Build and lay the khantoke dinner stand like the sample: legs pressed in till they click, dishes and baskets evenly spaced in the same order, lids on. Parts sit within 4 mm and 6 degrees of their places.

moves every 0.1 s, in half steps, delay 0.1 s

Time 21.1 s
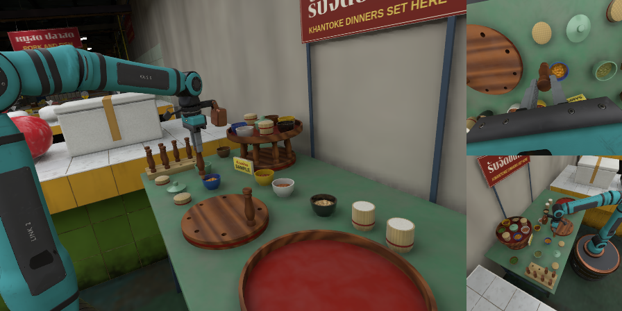C518 R461569482499600501451499587025

R540500342
R541500343
R541500343
R541500343
R541500343
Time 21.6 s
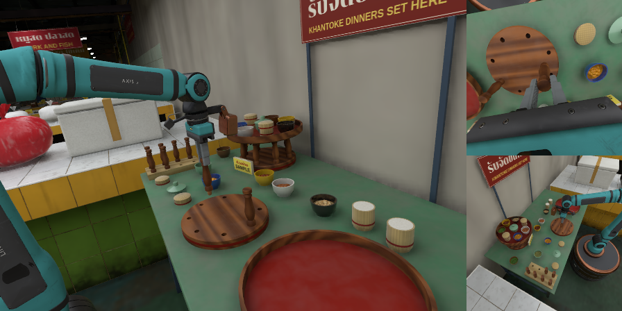C518 R470570448499600501451499587025

R540500345
R538500354
R533500371
R524498404
R516498435
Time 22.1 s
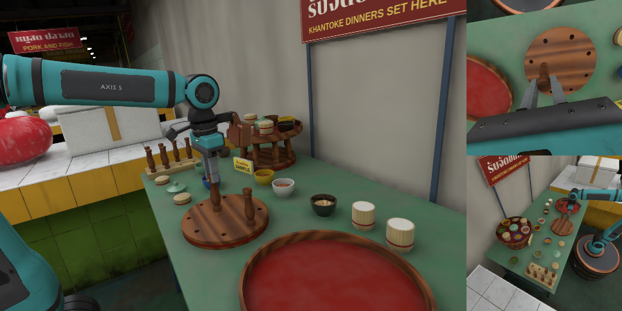C518 R478570416499600501452499587025

R509498467
R504498486
hold
hold
hold
